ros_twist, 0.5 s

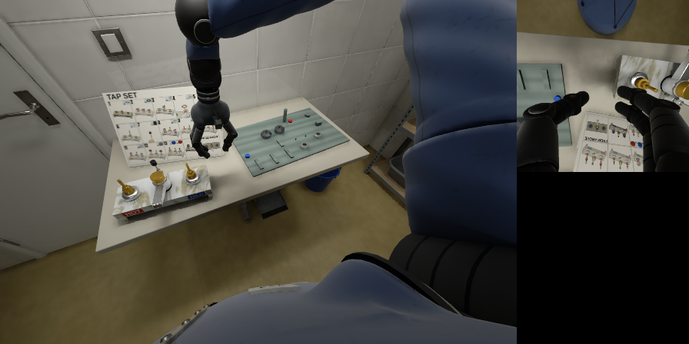R 615 -11 169, -2 9 -100, -11 99 9, 46, tips 0 -35 177, 15 33 178, -15 33 178. Base. Camera 130 -26 590, 62 -18 -77, -28 -96 0

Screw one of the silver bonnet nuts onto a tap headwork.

twist: {linear: {x: 0.048, y: -0.264, z: -0.062}, angular: {x: -0.04, y: -0.03, z: 0.38}}
gripper: {position: 0.048}
thumb: {thumb_x: 0.000, thumb_y: 0.000, thumb_z: 0.000}
index: {index_x: 0.000, index_y: 0.000, index_z: 0.000}
middle: {middle_x: 0.000, middle_y: 0.000, middle_z: 0.000}
cmd_vel: {linear: {x: 0.000, y: 0.000}, angular: {z: 0.000}}
